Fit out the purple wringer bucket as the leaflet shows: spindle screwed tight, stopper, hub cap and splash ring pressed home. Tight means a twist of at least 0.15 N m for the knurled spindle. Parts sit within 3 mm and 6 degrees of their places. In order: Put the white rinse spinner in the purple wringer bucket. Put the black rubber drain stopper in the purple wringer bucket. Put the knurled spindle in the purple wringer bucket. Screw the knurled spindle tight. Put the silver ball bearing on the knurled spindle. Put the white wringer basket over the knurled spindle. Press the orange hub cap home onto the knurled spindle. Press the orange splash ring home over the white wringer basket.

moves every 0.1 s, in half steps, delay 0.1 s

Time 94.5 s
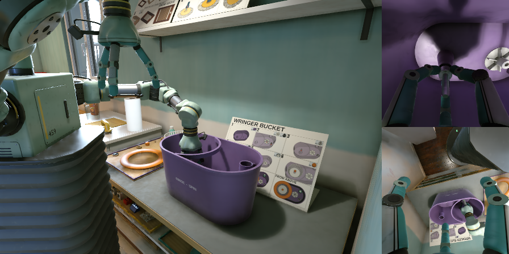C517 R461516383500600500499500600142t500418647i571541647m429541647e448483320 L501611456500600500593500463022t500519646i516490645m483491646e460534512

L498496501500662500500
L498496501500662500500t500493497m510504496
L498496501500662500500
L499496502500664500500
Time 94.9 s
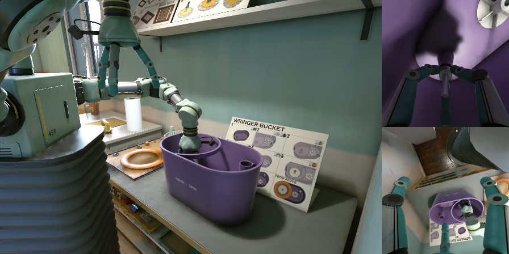C517 R461516383500600500499500600142t500418647i571541647m429541647e448483320 L501611456500600500533500406022t500519646i517491645m483491646e461530511

L500496500500664500500
L500498500500664500500
L498498501500664500500
L498496501500664500500
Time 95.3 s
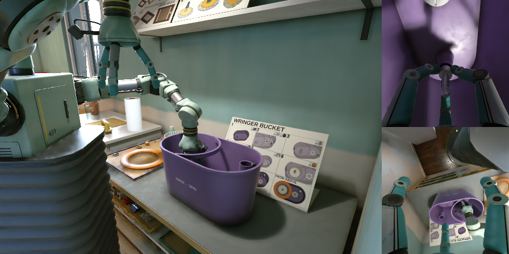C517 R461516383500600500499500600142t500418647i571541647m429541647e448483320 L501611456500600500450500413022t500520646i517491645m484491646e461526509

L498496501500664500500
L498496501500660500500
L498496499500644500500
L498498499500622500500
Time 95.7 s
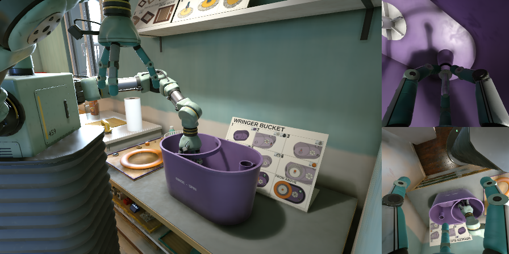C517 R461516383500600500499500600142t500418647i571541647m429541647e448483320 L501611456500600500402500481022t500520646i517491645m484491646e462523508

L496498499500582500500i491504496m508504496
L498498499500546500500
L496496499500520500500
hold
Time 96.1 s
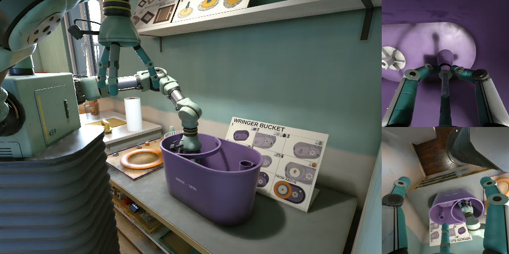C517 R461516383500600500499500600142t500418647i571541647m429541647e448483320 L501611456500600500406500533022t500519646i517491645m484490646e462521507

L498496501
hold
hold
L498496501500498500500t500494498i494504498m507503497
L498496501500492500500t500498499i498502499m502501499
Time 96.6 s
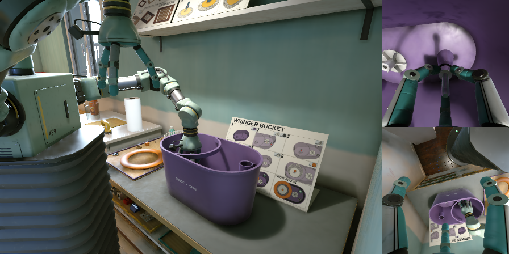C517 R461516383500600500499500600142t500418647i571541647m429541647e448483320 L501611456500600500407500536022t500519646i517490645m484490646e462521507

L498498501500470500500t500501500i501500500m499500500
L498498501500442500500t500502500i502499500m498499500
L498498501500406500500t500503500i502498500m497498500
L498498501500376500500t500503500i502498500m497498500
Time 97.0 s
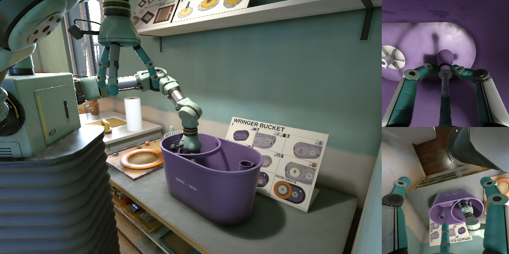C517 R461516383500600500499500600142t500418647i571541647m429541647e448483320 L501611456500600500403500525026t500521646i518490646m482490646e462522507

L498498501500356500500m497498500
L496498501500346500500t500502500i502499500
L496498499500344500500t500502500m498499500
L496498499502342499500i502499500
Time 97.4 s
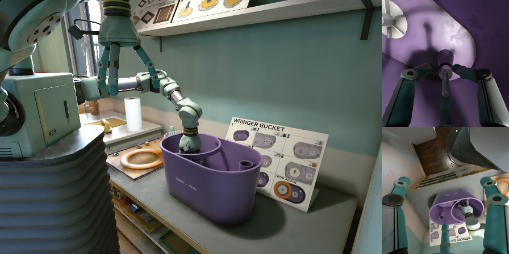C517 R461516383500600500499500600142t500418647i571541647m429541647e448483320 L501611456499600500409500458032t500524646i520488646m479488646e462524508

L496496499502342499500
L496496501502340499500
L496496501499340498500
L498496501499340498500
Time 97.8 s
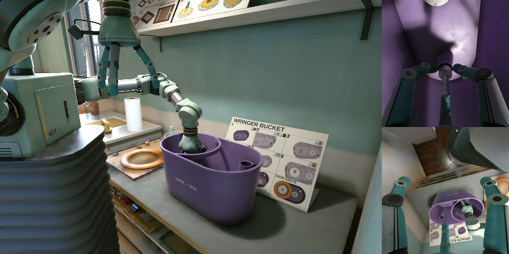C517 R461516383500600500499500600142t500418647i571541647m429541647e448483320 L501611456499600500470500405035t500526646i522487646m478487646e461527509

L498498501500340500500
L498498501500340500500
L498498501500340500500
L496498499500342500500
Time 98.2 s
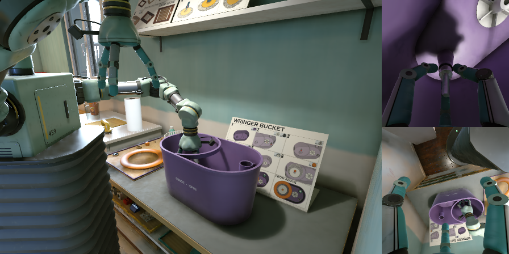C517 R461516383500600500499500600142t500418647i571541647m429541647e448483320 L501610456500600500551500414035t500526646i522487646m478487646e461531511

L498498499500342500500
L498498499500342500500
L498498499500340500500e496540501
L498498499500340500500
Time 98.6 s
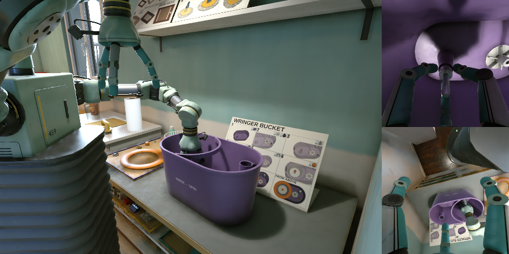C517 R461516383500600500499500600142t500418647i571541647m429541647e448483320 L501611456500600499598500480035t500526646i522487646m478487646e460535512

L498496499500340500500
L498496501500340500500
L498498501500340500500
L498498501500344500500
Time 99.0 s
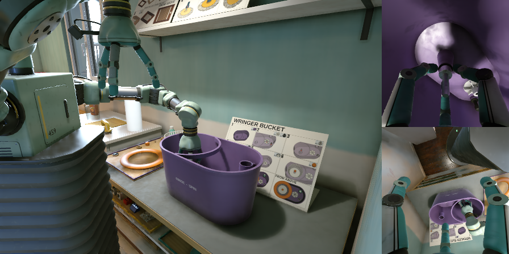C517 R461516383500600500499500600142t500418647i571541647m429541647e448483320 L501610456500600499580500560035t500526646i522487646m478487646e459541513

L499498498500360500500
L498498499500382500500
L498498499500420500500
hold
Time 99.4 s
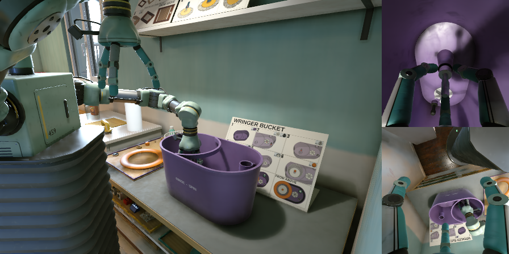C517 R461516383500600500499500600142t500418647i571541647m429541647e448483320 L501611456500600499517501599035t500526646i522487646m478487646e458546513

hold
hold
hold
hold
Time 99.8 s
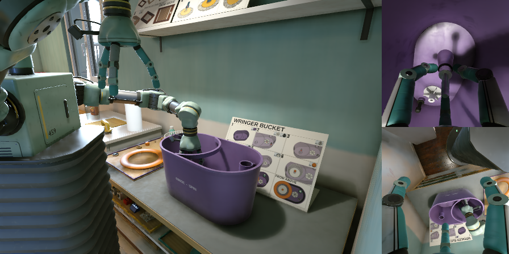C517 R461516383500600500499500600142t500418647i571541647m429541647e448483320 L501611456501600500497500600035t500526646i522487646m478487646e458547513

Lt500497500i497501500m503502500
Lt500496500i497502500
Lt500496500m503502500
Lt500496500i497502500m503502500
Li497502500m503502500
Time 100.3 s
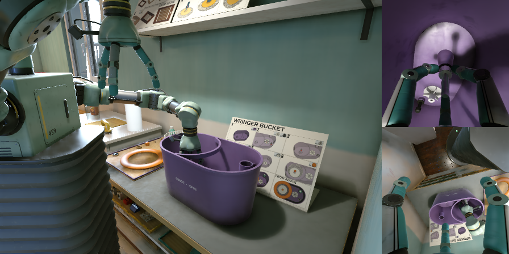C517 R461516383500600500499500600142t500418647i571541647m429541647e448483320 L501611456500600500497500600028t500522646i520489646m481489646e458547513

Lt500498499i497501499m503501499
Lt500495498i494503497m506503497
Lm506504497
L498496499500504500500t500494498i494504497m507504497
L498496499500528500500
L498496499500558500500
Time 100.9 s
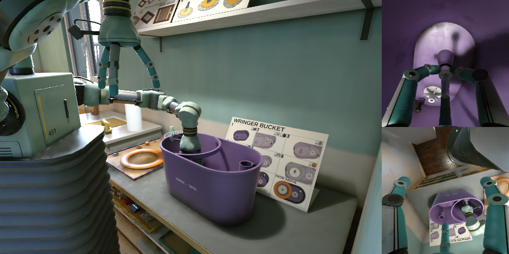C517 R461516383500600500499500600142t500418647i571541647m429541647e448483320 L501611456500600500498500600023t500519646i517490645m483490646e458547513

L498496501500596500500
L498496501500626500500
L498496501500646500500m507504497
L498496499500656500500i494504498
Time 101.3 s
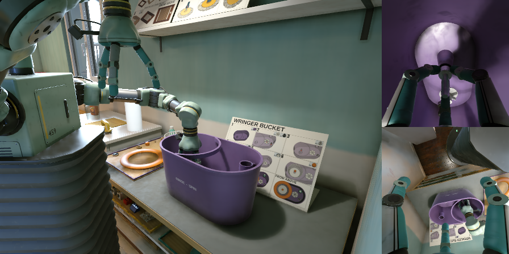C517 R461516383500600500499500600142t500418647i571541647m429541647e448483320 L501611456500600499545500589023t500519646i517490645m483490646e459544513

L498496499500658500500t500494497i493505497m509505496
L498496501500660500500t500493497i492506496m510505496
L498496501500660500500
L498496501500660500500
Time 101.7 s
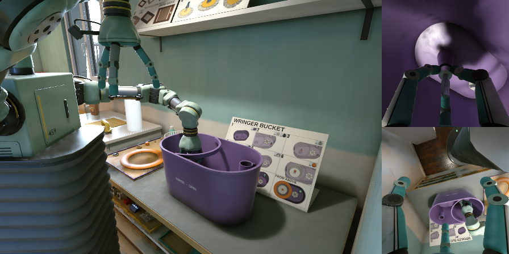C517 R461516383500600500499500600142t500418647i571541647m429541647e448483320 L501611456499600500596501527022t500519646i516490645m483491646e460539512

L498496501499660498500
L496498501499660498500
L496498501500660500500
L498498501500660500500
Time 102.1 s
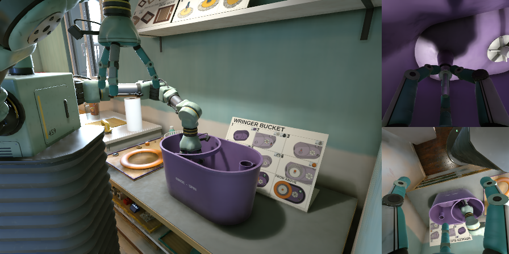C517 R461516383500600500499500600142t500418647i571541647m429541647e448483320 L501611456500600500584500446022t500519646i516490645m483491646e460534512

L498496501500660500500
L498496501500660500500
L498496501500660500500
L498496501500660500500
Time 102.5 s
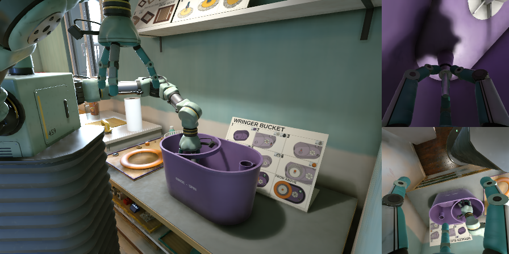C517 R461516383500600500499500600142t500418647i571541647m429541647e448483320 L501611456500600500516500401022t500519646i517491645m483491646e461530510

L498496501500660500500
L498496501500660500500
L498496501500660500500
L498496501500660500500
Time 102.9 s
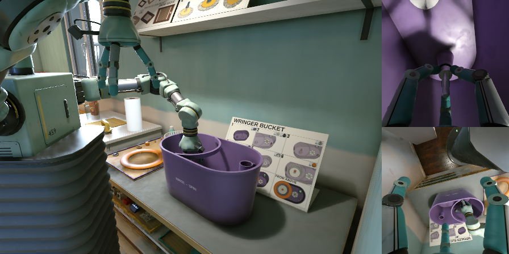C517 R461516383500600500499500600142t500418647i571541647m429541647e448483320 L501611456500600500437500422022t500519646i517491645m483491646e462526509

L498498501500660500500
L498498501500658500500
L498498501500642500500
L498498501500620500500
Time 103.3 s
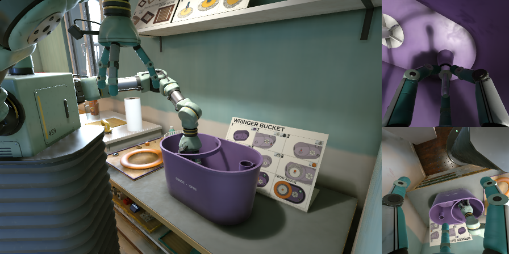C517 R461516383500600500499500600142t500418647i571541647m429541647e448483320 L501611456500600500400500494022t500519646i517491645m484491646e462523508

L498498501500580500500
L498496501500546500500
Lt500494497i494505497m507503496
Lt500495498i496504498m506503497
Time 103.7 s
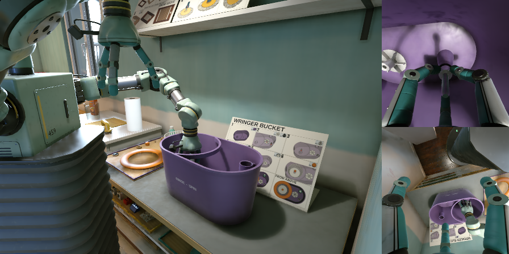C517 R461516383500600500499500600142t500418647i571541647m429541647e448483320 L501611456500600500407500537022t500519646i517491645m484491646e462521507

hold
hold
L498496499500498500500t500496498i496503498m504502498
L498496499500490500500t500499499i499501499m501501499
L498496499500466500500t500501500i501500500m499500500
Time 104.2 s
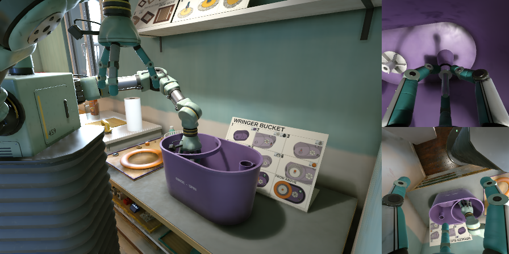C517 R461516383500600500499500600142t500418647i571541647m429541647e448483320 L501611456500600500408500538023t500520646i517491646m483491646e462521507

L498498499500436500500t500502500i502499500m498499500
L498498501500398500500t500503500i503498500m497498500
L498498501500368500500t500503500
L499498502500346500500m498499500
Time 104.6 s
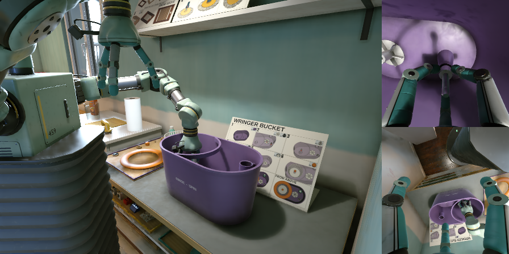C517 R461516383500600500499500600142t500418647i571541647m429541647e448483320 L501611456500600500401500513028t500522646i519490646m481489646e462522507

L496498501500336500500t500502500i502498500m498499500
L496498501500332500500i501498501m498499501
L496496501500332500500
L496498501500332500500i501499501
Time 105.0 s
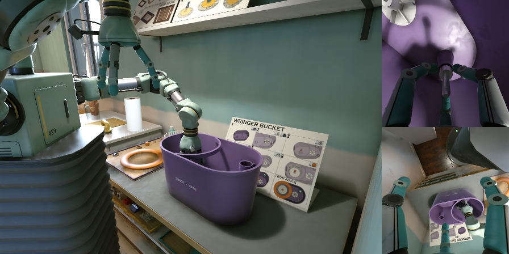C517 R461516383500600500499500600142t500418647i571541647m429541647e448483320 L501611456500600500423500436033t500525646i522488646m479488646e462525509

L496498501502330499500
L496498501502330499500
L496498499502330499500
L498496499499330498500
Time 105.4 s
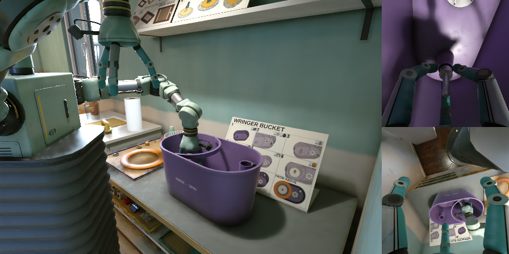C517 R461516383500600500499500600142t500418647i571541647m429541647e448483320 L501611456499600500501500400035t500525646i522487647m478487647e461528510

L498496499500330500500
L498496499500330500500
L498496501500330500500
L498498501500330500500
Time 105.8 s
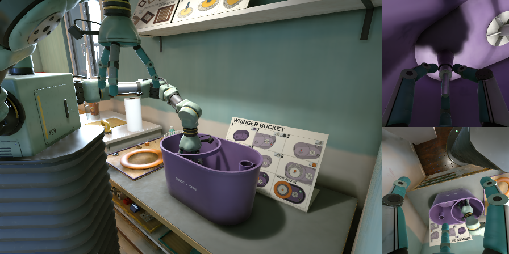C517 R461516383500600500499500600142t500418647i571541647m429541647e448483320 L501611456499600500578500438035t500525646i522487647m478487647e461532511

L498498501500330500500
L498498499500330500500
L497498497500330500500
L497498497502330499500
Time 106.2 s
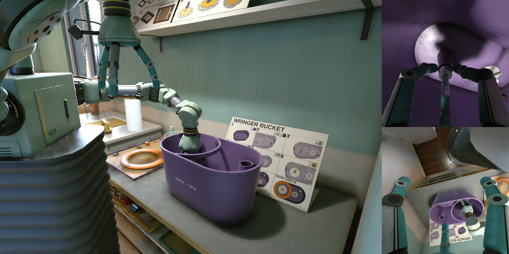C517 R461516383500600500499500600142t500418647i571541647m429541647e448483320 L501611456500600499598500522035t500525646i522487647m478487647e460537512

L498498499500334500500
L498498499500350500500
L498498501500372500500
L498498501500414500500
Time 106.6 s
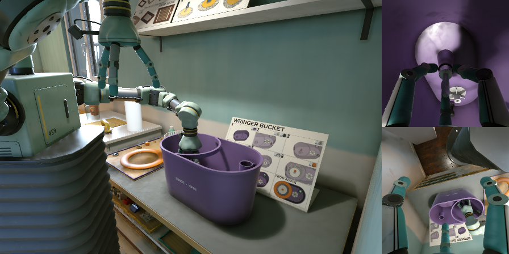C517 R461516383500600500499500600142t500418647i571541647m429541647e448483320 L501611456500600499546500589035t500525646i522487647m478487647e459543513

L498498501500450500500
hold
hold
hold
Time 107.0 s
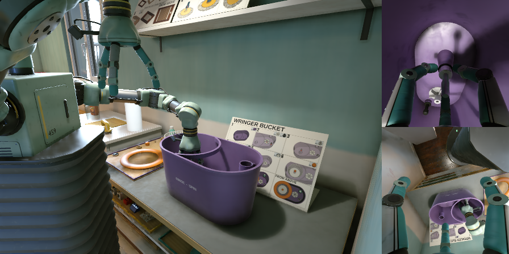C517 R461516383500600500499500600142t500418647i571541647m429541647e448483320 L501611456500600499510500599035t500525646i522487647m478487647e458545513

hold
Lt500497501i496502500m504502500
Lt500496501i495503500m505502500
Lt500496500m505503500
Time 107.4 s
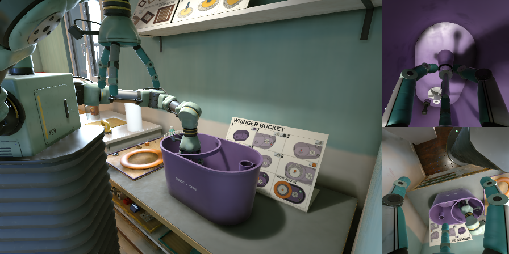C517 R461516383500600500499500600142t500418647i571541647m429541647e448483320 L501611456500600500509500600032t500524647i521488647m479488647e458545513

Lt500494500i495503500m505503500
Lt500494498i493504497m507504497
Lt500488495i486508492m514508492
L498496499500506500500t500486493i483510490m517510490
L498496499500532500500t500488494i486508492m515509491
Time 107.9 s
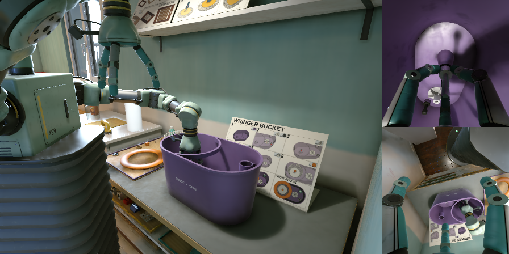C517 R461516383500600500499500600142t500418647i571541647m429541647e448483320 L501611456500600500509500600022t500519647i516491646m484490647e458545513

L498496499500564500500m514509492
L498496501500604500500
L498496501500634500500t500488494i485509491m516509491
L498496501500654500500
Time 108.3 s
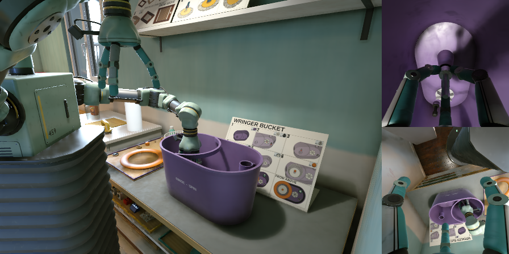C517 R461516383500600500499500600142t500418647i571541647m429541647e448483320 L501611456500600500534500594021t500519646i516490646m484491646e459544513

L498496501500664500500t500487494i485510491m517509490
L496494501499668498500t500485492i482511489m520511488
L496494501499668498500t500482491i479513487m523512486
L496494501500668500500t500480489i477514484m525514483
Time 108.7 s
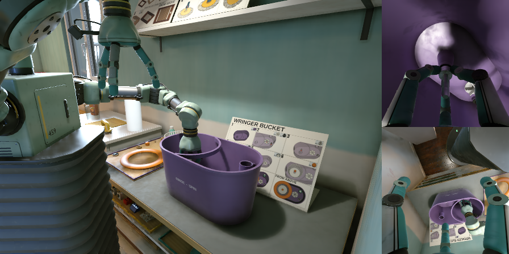C517 R461516383500600500499500600142t500418647i571541647m429541647e448483320 L501611456500600500592501539021t500519646i516491646m484491646e460538512

L496494501500668500500
L496494501500670500500
L496494501500670500500
L496494501500670500500
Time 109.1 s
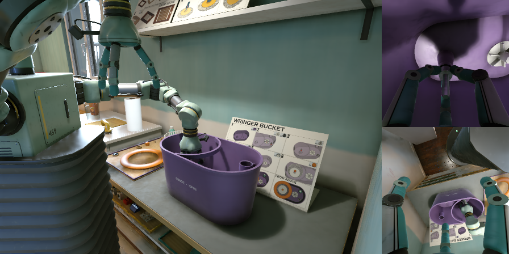C517 R461516383500600500499500600142t500418647i571541647m429541647e448483320 L501611456500600500588500453021t500519646i515491646m484491646e460533511

L498494501500668500500
L498494501500668500500
L498494501500666500500
L498494501500654500500
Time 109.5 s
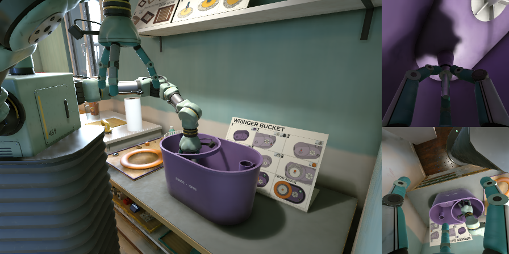C517 R461516383500600500499500600142t500418647i571541647m429541647e448483320 L501612456499600500520500402021t500519646i515491646m484491646e461529510

L498494501500636500500
L498494501500606500500
L498494501500580500500t500483491i480513487m523511486
L499494502500562500500
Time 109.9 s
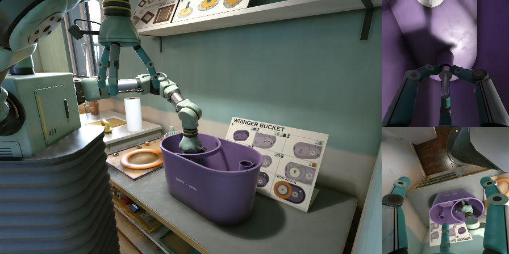C517 R461516383500600500499500600142t500418647i571541647m429541647e448483320 L501612456500600501447500415021t500519646i515491646m484491646e462526509

L499494502500554500500t500484492i481512488m521511487
L498494501500552500500t500486494i484510491m518509490
L498494501500550500500t500484492i482512489m521510488
L498494499500550500500t500486493i484510491m518509490
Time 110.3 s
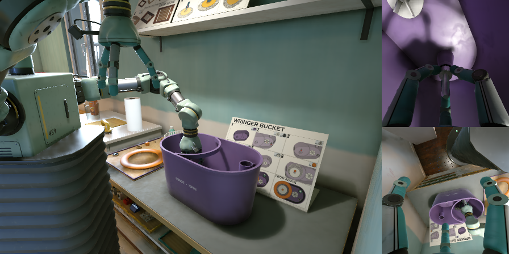C517 R461516383500600500499500600142t500418647i571541647m429541647e448483320 L501612456500600501423500436021t500519646i516491646m484491646e462525508

L498494499500550500500
L496494499500550500500
L496494501500550500500t500484492i482512489m521510488
L496496501500550500500t500482491i480514487m524511486
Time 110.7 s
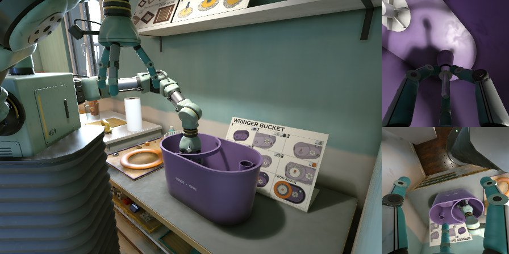C517 R461516383500600500499500600142t500418647i571541647m429541647e448483320 L501612456500600501409500458021t500519646i515490646m483491646e462524508

L496496501500550500500t500480489i478516484m526512483
L496496499500550500500
L496494499500548500500i479517485m527510483
L498494501500540500500
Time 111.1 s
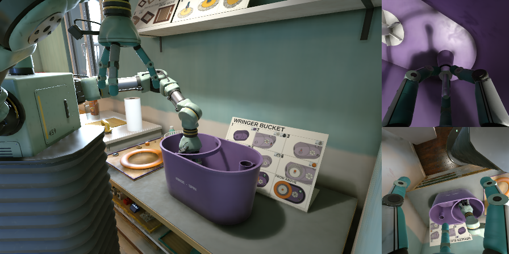C517 R461516383500600500499500600142t500418647i571541647m429541647e448483320 L501612456500600501401500483021t500519646i514489645m483492646e462523508

L498494501500530500500
L498494501500524500500
L498496499500496500500i481520485m529508483
hold
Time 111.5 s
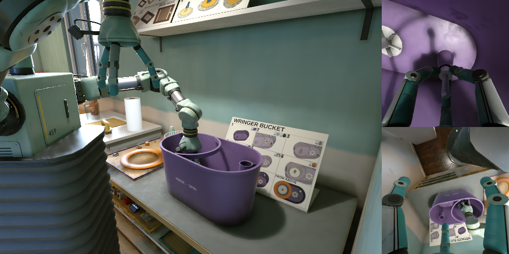C517 R461516383500600500499500600142t500418647i571541647m429541647e448483320 L501612456500600501400500501021t500518646i513488645m482493646e462522507

hold
hold
Lt499481490i481521485m529507483
Lt500487494i486512491m519507490
